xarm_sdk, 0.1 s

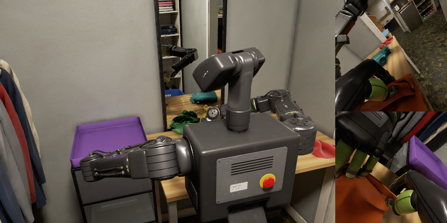R 474 -3 884, 0 6 -100, 4 100 6, 2, tips 16 41 123, 21 58 125, 4 58 125, -13 53 122, -28 55 109. L 338 -4 886, 2 -32 -95, -6 95 -32, 1, tips 16 -39 125, 22 -56 127, 6 -53 127, -13 -48 122, -28 -50 109. Base. Camera -564 313 1580, 90 -18 -40, -22 -97 -6
right.set_servo_cartesian([473.7, -2.8, 884.2, 176.4, 0.0, 177.9])
right.set_gripper_position(19)
right.move_thumb(15.8, 40.9, 122.8)
right.move_index(21.1, 58.4, 125.4)
right.move_middle(3.5, 57.8, 124.6)
right.move_ring(-12.7, 53.2, 121.6)
right.move_little(-27.5, 55.2, 109.4)
left.set_servo_cartesian([337.7, -4.3, 886.3, -161.2, -0.2, -176.6])
left.set_gripper_position(10)
left.move_thumb(16.4, -38.5, 125.5)
left.move_index(21.7, -56.4, 127.3)
left.move_middle(5.5, -52.9, 126.8)
left.move_ring(-12.7, -47.9, 121.9)
left.move_little(-28.4, -49.8, 109.3)
base.move(0.0, 0.0, 0.0)

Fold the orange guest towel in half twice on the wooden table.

right.set_servo_cartesian([473.0, -22.8, 893.5, 174.4, -0.1, 177.9])
right.set_gripper_position(0)
right.move_thumb(16.8, 52.2, 118.5)
right.move_index(20.2, 48.9, 122.2)
right.move_middle(3.7, 54.5, 123.2)
right.move_ring(-12.6, 52.7, 121.6)
right.move_little(-27.5, 55.1, 109.4)
left.set_servo_cartesian([333.6, -24.4, 899.0, -164.7, 0.2, -176.6])
left.set_gripper_position(0)
left.move_thumb(20.1, -77.1, 105.7)
left.move_index(19.3, -30.6, 115.8)
left.move_middle(5.3, -40.5, 120.2)
left.move_ring(-12.5, -47.6, 121.4)
left.move_little(-27.7, -49.2, 109.6)
base.move(0.1, 0.0, 0.0)
